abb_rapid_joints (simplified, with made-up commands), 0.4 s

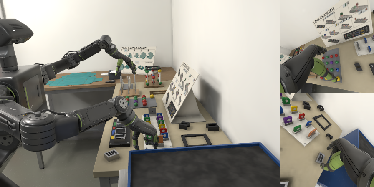R joints 85 45 -90 96 -121 60 -131, 578 -175 63, 0 0 -100, 98 19 0, 37, tips 15 11 124, 15 83 125, 7 43 74, -10 40 66, -22 39 59. L joints 100 73 -76 103 70 -89 49, 490 418 241, 0 0 -100, -92 -39 0, 96, tips 15 12 123, 21 -106 124, 4 -106 125, -13 -107 122, -28 -104 102. Torso joints 390. Base. Camera 557 -1056 558, 1 96 -29, 100 -3 -6
T_ROB_R: MoveAbsJ [85.0,44.5,-90.1,96.0,-120.5,59.9,-131.4], v10, fine, tool0;
T_ROB_R: g_MoveTo 36.7;
T_ROB_R: Set_thumb [14.7,11.3,124.3];
T_ROB_R: Set_index [15.2,82.7,125.2];
T_ROB_R: Set_middle [6.6,43.4,73.8];
T_ROB_R: Set_ring [-9.9,40.2,65.7];
T_ROB_R: Set_little [-21.5,39.0,59.4];
T_ROB_L: MoveAbsJ [100.1,73.4,-75.6,103.3,69.5,-89.0,49.0], v10, fine, tool0;
T_ROB_L: g_MoveTo 96.0;
T_ROB_L: Set_thumb [15.0,12.0,123.1];
T_ROB_L: Set_index [21.1,-105.6,124.2];
T_ROB_L: Set_middle [4.0,-106.2,125.3];
T_ROB_L: Set_ring [-12.5,-106.9,121.5];
T_ROB_L: Set_little [-28.1,-104.4,102.2];
Set_torso [390.1];
Set_base [0.0,0.0,0.0];

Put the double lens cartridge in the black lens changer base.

T_ROB_R: MoveAbsJ [83.2,44.4,-90.7,95.7,-122.7,58.2,-130.3], v50, fine, tool0;
T_ROB_R: Set_thumb [14.7,11.5,124.3];
T_ROB_R: Set_index [15.3,82.5,125.2];
T_ROB_R: Set_middle [6.6,43.3,73.2];
T_ROB_R: Set_ring [-10.0,39.9,66.0];
T_ROB_R: Set_little [-20.9,39.5,59.5];
